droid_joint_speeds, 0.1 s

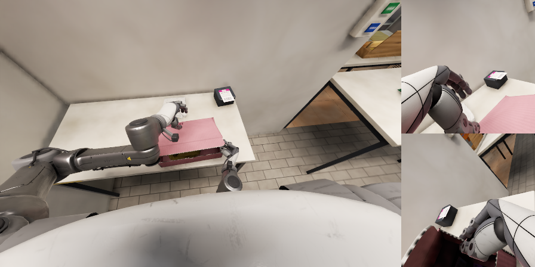R joints -34 2 -29 112 -81 -32 173, 421 -154 116, 89 40 -21, 34 -90 -25, 1, tips 16 38 134, 25 53 135, 7 56 134, -11 55 130. L joints 37 44 -73 138 -8 -73 82, 491 26 246, 29 -31 -91, -88 29 -38, 57, tips 13 -14 134, 25 -87 135, 7 -88 135, -12 -88 131. Torso joints 840. Base. Camera 120 -8 723, 51 -7 -86, -13 -99 0

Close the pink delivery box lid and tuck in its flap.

[0.00, 0.00, 0.00, 0.00, 0.00, 0.00, 0.00, 1.00, 0.000, 0.000, 0.000, 0.000, 0.000, 0.000, 0.000, 0.000, 0.000, 0.000, 0.000, 0.000, 0.34, -0.46, -0.31, 0.08, 0.11, -0.56, -0.30, 0.45, 0.000, 0.000, 0.000, 0.000, 0.000, 0.000, 0.000, 0.000, 0.000, 0.000, 0.000, 0.000, 0.000, 0.000, 0.000, 0.00]
